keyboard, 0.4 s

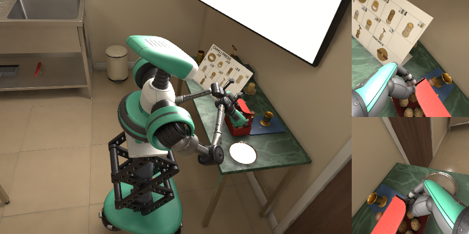R 512 1023 1102, 58 60 55, 48 30 -83, 0, tips 15 38 124, 24 51 126, 5 51 125, -10 43 56, -22 42 51. L 483 1024 1239, 75 60 -29, -13 -29 -95, 0, tips 16 -38 124, 24 -52 125, 7 -54 126, -10 -43 56, -22 -42 51. Base. Camera 1920, 7 68 73, 100 -10 0

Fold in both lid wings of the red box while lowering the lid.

R> a15 f10 s1 i2 e1 l8 L> a14 f11 s3 i1 q1 l9 x1
